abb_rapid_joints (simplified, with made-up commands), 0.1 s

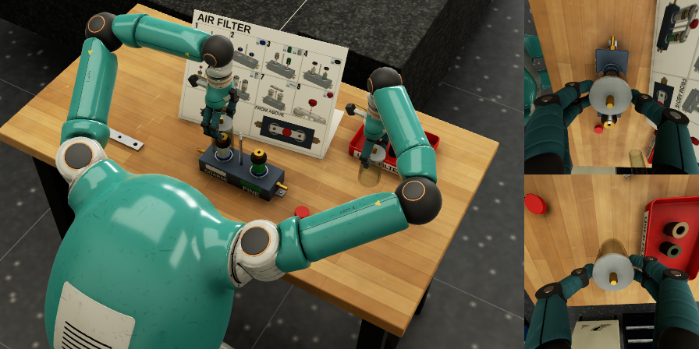R joints 137 84 -92 98 111 -94 43, 514 -292 978, 0 0 -100, 100 0 0, 46, tips 0 -31 145, 12 31 146, -12 33 147. L joints 137 58 -71 113 -63 96 89, 396 59 1004, 0 -1 -100, 100 0 0, 46, tips 0 32 145, 12 -32 146, -12 -31 146. Torso joints 355. Base. Camera -653 -660 2337, 55 32 -77, 50 -86 0
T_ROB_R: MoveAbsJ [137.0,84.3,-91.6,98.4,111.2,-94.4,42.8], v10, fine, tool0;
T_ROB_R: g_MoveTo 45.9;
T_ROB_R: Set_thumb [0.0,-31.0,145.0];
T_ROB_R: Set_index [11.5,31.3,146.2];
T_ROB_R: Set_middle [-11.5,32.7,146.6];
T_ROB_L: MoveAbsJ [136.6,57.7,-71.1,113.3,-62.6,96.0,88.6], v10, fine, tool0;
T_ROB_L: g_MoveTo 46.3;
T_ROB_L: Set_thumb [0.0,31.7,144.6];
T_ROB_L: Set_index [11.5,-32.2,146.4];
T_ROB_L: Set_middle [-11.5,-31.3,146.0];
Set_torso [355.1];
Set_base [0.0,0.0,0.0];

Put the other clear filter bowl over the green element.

T_ROB_R: g_MoveTo 31.4;
T_ROB_R: Set_thumb [0.0,-2.4,134.3];
T_ROB_R: Set_index [11.5,8.7,139.5];
T_ROB_R: Set_middle [-11.5,7.1,138.8];
T_ROB_L: MoveAbsJ [134.6,57.9,-71.9,115.4,-64.7,94.0,89.3], v150, fine, tool0;
T_ROB_L: g_MoveTo 31.5;
T_ROB_L: Set_thumb [0.0,3.6,135.5];
T_ROB_L: Set_index [11.5,-8.1,140.1];
T_ROB_L: Set_middle [-11.5,-8.2,140.0];
Set_base [0.1,0.0,0.0];
